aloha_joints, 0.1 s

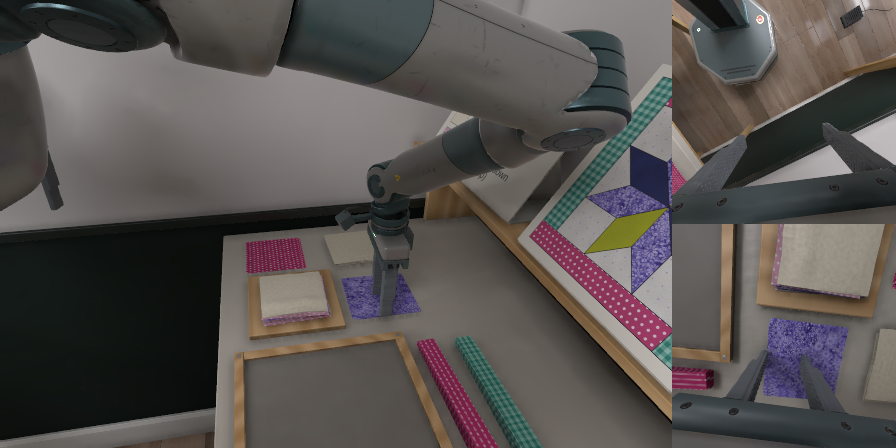R joints 59 62 -102 99 -114 54 -61, 471 -429 19, 0 1 -100, 95 30 0, 54. L joints 26 43 -34 128 56 -115 55, 443 276 194, 0 0 -100, 0 100 0, 128. Torso joints 854. Base. Camera -222 -438 598, 85 13 -51, 15 -99 1
[0.452, 0.744, -0.589, 2.234, 0.975, -2.011, 0.956, 1.00, 1.030, 1.082, -1.780, 1.726, -1.989, 0.951, -1.067, 0.42, 0.854, 0.000, 0.000, 0.000]

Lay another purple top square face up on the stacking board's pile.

[0.452, 0.744, -0.589, 2.234, 0.975, -2.011, 0.956, 1.00, 1.031, 1.081, -1.779, 1.729, -1.990, 0.954, -1.064, 0.42, 0.854, 0.000, 0.000, 0.001]
